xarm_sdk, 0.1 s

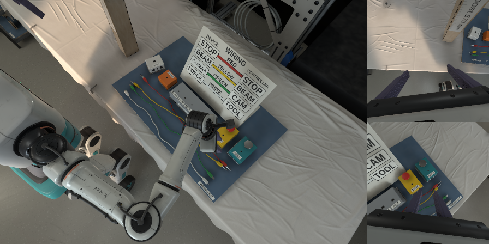R 405 -606 172, 18 -33 -92, -87 -49 0, 38. L 408 336 365, 29 0 -96, 0 -100 0, 128. Base. Camera 153 -604 976, 30 20 -93, 56 -83 0
right.set_servo_cartesian([405.3, -605.7, 171.9, 179.8, -22.4, -60.8])
right.set_gripper_position(253)
left.set_servo_cartesian([408.0, 336.1, 364.5, -180.0, -16.9, 0.0])
left.set_gripper_position(850)
base.move(0.0, 0.0, 0.0)

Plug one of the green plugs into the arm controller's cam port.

right.set_servo_cartesian([382.5, -606.1, 164.6, 179.3, -26.0, -68.6])
left.set_servo_cartesian([408.0, 336.1, 364.6, -179.9, -16.9, 0.0])
base.move(-0.1, 0.0, 0.0)
